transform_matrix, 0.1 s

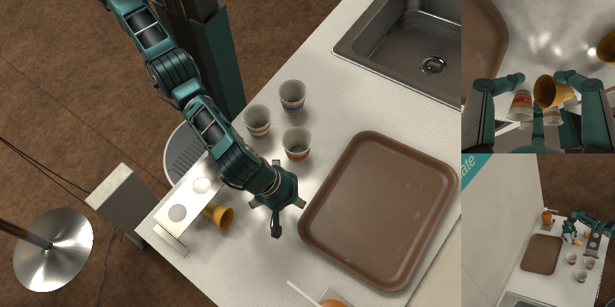R 213 591 987, -24 -21 -95, 14 -97 18, 56, tips 0 -33 152, 33 19 153, -33 19 153. Camera 467 841 1830, -28 -42 -86, -63 76 -17
matrix: 0.959 0.141 -0.245 0.213 0.090 -0.974 -0.208 0.591 -0.268 0.178 -0.947 0.987; gripper: 0.056; thumb: 0.000 -0.033 0.152; index: 0.033 0.019 0.153; middle: -0.033 0.019 0.153

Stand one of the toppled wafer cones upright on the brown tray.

matrix: 0.944 0.180 -0.278 0.198 0.157 -0.982 -0.101 0.617 -0.292 0.052 -0.955 0.998; gripper: 0.042; index: 0.027 0.015 0.151; middle: -0.027 0.015 0.151
